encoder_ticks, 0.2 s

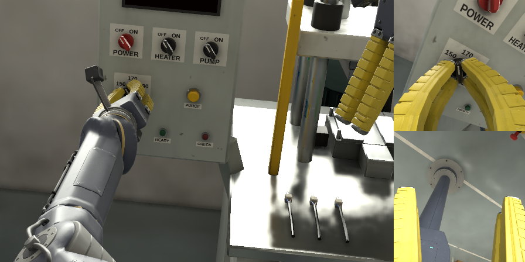R joints 109 32 -72 117 -112 135 -144, 429 -124 1287, 0 0 -100, 8 -100 0, 110. L joints 67 7 -53 42 -149 4 -129, 989 37 1120, 91 -42 0, -35 -74 58, 7. Camera -144 385 1571, 84 -37 -40, -37 -93 8
3293,2417,1224,3374,771,3586,408,110,2810,2128,1449,2530,354,2097,586,7

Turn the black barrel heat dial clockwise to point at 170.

3293,2417,1224,3374,771,3586,408,110,2812,2130,1440,2529,307,2091,545,1
